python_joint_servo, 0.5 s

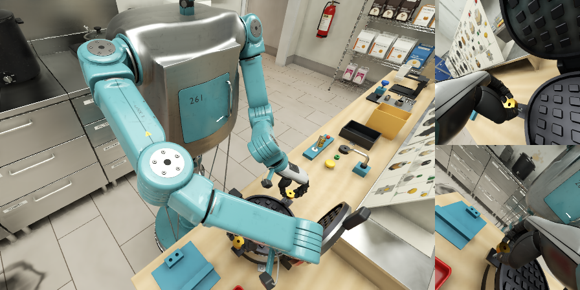R joints 77 13 -94 48 107 -106 -143, 442 -157 913, -7 0 -100, -100 1 7, 21, tips 15 30 124, 22 67 125, 4 65 124. L joints 30 0 -49 97 -24 -115 83, 447 81 912, 5 5 -100, -67 -74 -7, 21, tips 16 -29 124, 21 -64 125, 4 -66 124. Torso joints 380. Base. Camera 578 -393 1495, -53 52 -67, 68 73 4
right.servo_j([1.338, 0.225, -1.642, 0.838, 1.869, -1.847, -2.490])
right.gripper.move(0.021)
right.move_thumb(0.015, 0.030, 0.124)
right.move_index(0.022, 0.067, 0.125)
right.move_middle(0.004, 0.065, 0.124)
left.servo_j([0.522, -0.005, -0.864, 1.688, -0.425, -2.007, 1.455])
left.gripper.move(0.021)
left.move_thumb(0.016, -0.029, 0.124)
left.move_index(0.021, -0.064, 0.125)
left.move_middle(0.004, -0.066, 0.124)
torso.move(0.380)
base.move(0.000, 0.000, 0.000)

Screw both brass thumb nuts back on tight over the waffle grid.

right.servo_j([1.332, 0.196, -1.644, 0.781, 1.857, -1.850, -2.520])
right.gripper.move(0.006)
right.move_thumb(0.018, 0.051, 0.117)
right.move_index(0.020, 0.050, 0.120)
right.move_middle(0.004, 0.060, 0.122)
left.servo_j([0.520, -0.007, -0.864, 1.677, -0.426, -1.997, 1.459])
left.gripper.move(0.006)
left.move_thumb(0.018, -0.050, 0.117)
left.move_index(0.020, -0.052, 0.121)
left.move_middle(0.005, -0.059, 0.122)
